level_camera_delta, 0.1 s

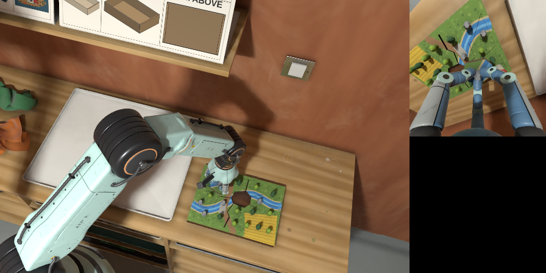R 97 1090 488, -1 100 0, -21 0 98, 11, tips 0 -13 146, 12 7 146, -12 7 146. Base. Camera 1200, 4 85 52, 100 -4 0

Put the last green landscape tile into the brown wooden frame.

R547507489500494500498t500520488i476483482m527487481 B500500500
